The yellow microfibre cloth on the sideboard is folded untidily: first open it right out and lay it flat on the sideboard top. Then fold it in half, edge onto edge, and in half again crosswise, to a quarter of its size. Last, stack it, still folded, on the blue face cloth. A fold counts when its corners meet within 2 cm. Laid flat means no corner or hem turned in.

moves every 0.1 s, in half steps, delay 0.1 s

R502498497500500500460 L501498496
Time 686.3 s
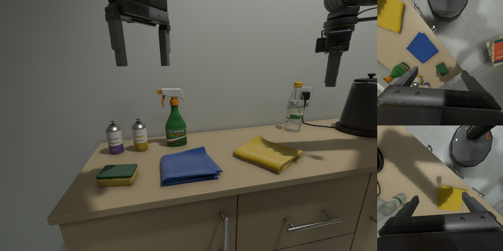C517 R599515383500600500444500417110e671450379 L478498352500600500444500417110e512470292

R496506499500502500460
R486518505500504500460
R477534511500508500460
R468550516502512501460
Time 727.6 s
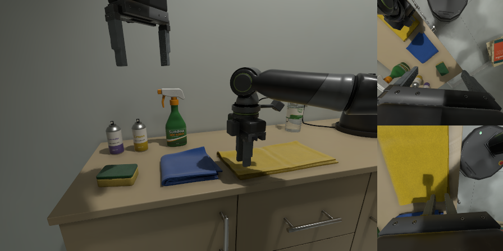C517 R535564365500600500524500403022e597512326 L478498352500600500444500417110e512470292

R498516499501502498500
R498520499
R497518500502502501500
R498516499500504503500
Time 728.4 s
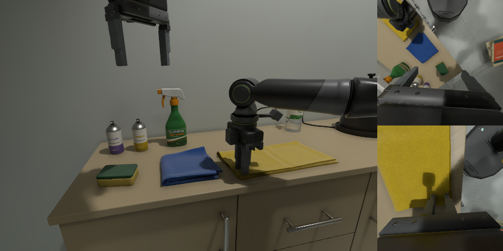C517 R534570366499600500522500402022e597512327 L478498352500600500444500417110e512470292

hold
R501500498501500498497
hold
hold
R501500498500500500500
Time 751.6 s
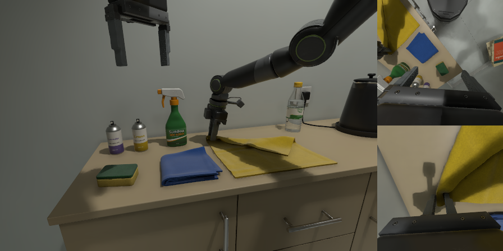C517 R521569428484598511518514403022e578488372 L478498352500600500444500417110e512470292

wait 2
R502488497
R503478500500502500500
R506468502500504500500
R512460497498506499500
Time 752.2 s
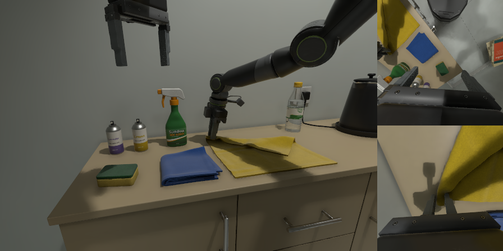C517 R521566429484598511517514402022e580489372 L478498352500600500444500417110e512470292

R528456486497508498500
R550458469495512496500
R567468455494516495500
R576478447494516495500
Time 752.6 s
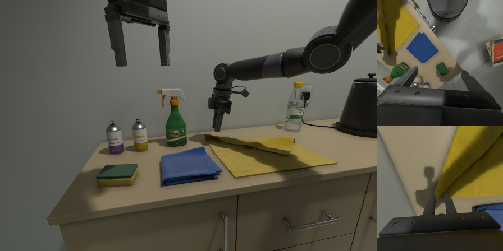C517 R529557425487599510509511401022e594495370 L478498352500600500444500417110e512470292

R580488442495514494500
R581494443495514494500
R580496444494516495500
R580500444492516494500
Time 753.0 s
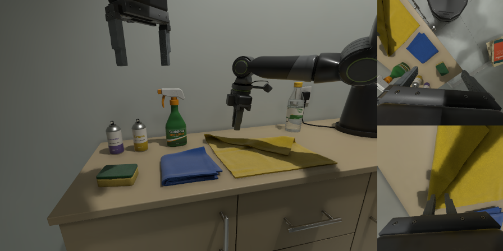C517 R546555413492599507498507400022e612502364 L478498352500600500444500417110e512470292

R582506446493516492500
R582510446495516494500
R579514449494514495500
R574516453494514495500
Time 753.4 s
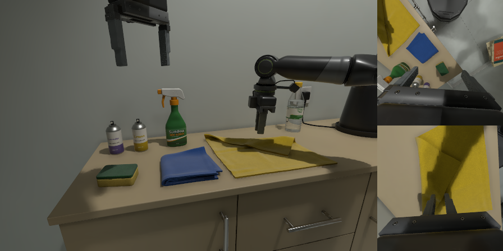C517 R564556402497600504486503401022e629503357 L478498352500600500444500417110e512470292

R562514459495512496500
R545510469497508498500
R526504482497506498500
R510500493
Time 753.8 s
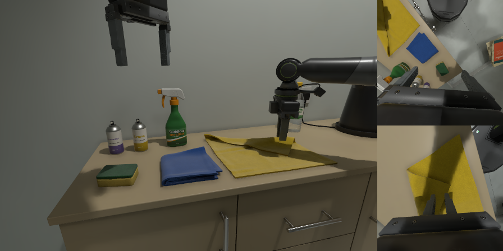C517 R577559394499600500479500402022e638503353 L478498352500600500444500417110e512470292

R502498497
hold
hold
hold
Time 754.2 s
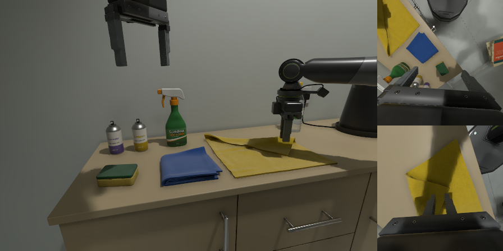C517 R577559394500600500478500402022e638503353 L478498352500600500444500417110e512470292

hold
R500500500
hold
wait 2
R500500497503506500512
